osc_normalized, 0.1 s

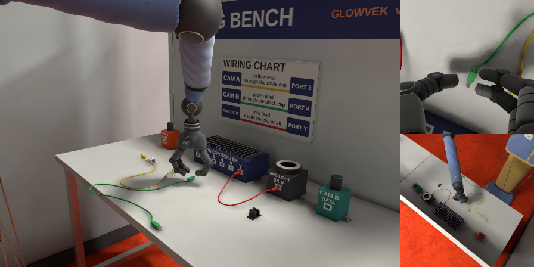R 746 -282 33, 0 0 -100, -48 88 0, 31, tips 0 -26 159, 15 29 161, -15 25 160. Base. Camera 36 -1150 518, 63 73 -28, 76 -65 1

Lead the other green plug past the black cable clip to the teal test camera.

[-0.002, 0.000, 0.004, 0.000, 0.000, 0.000, 0.63, 0.000, 0.000, 0.000, 0.000, 0.000, 0.000, 0.000, 0.000, 0.000, 0.000, 0.000, 0.000]
